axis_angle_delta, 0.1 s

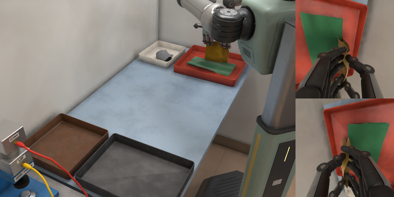R 601 -113 144, 27 -22 -94, -66 66 -35, 1, tips 0 -6 145, 23 -1 144, 0 13 149, -23 3 147. L 673 -41 145, 22 -27 -94, 66 -67 35, 1, tips 0 10 146, 23 -3 146, 0 -9 148, -23 -2 147. Base. Camera -913 850 933, 79 -24 -56, -29 -96 0

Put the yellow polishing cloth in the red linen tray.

right position: -0.7 0.7 -0.3; rotation: -0.73 -0.33 -0.60 0.8; gripper: 0.0; thumb: 0.0 1.2 -0.5; index: 0.0 0.0 0.0; middle: 0.0 -1.4 -0.5; ring: 0.0 -0.6 -0.3
left position: -0.7 0.7 -0.4; rotation: -0.71 -0.71 0.00 1.1; gripper: 0.0; thumb: 0.0 -1.4 -0.6; index: 0.0 0.4 -0.2; middle: 0.0 1.0 -0.4; ring: 0.0 0.4 -0.2
base: 0.0 0.0 0.0
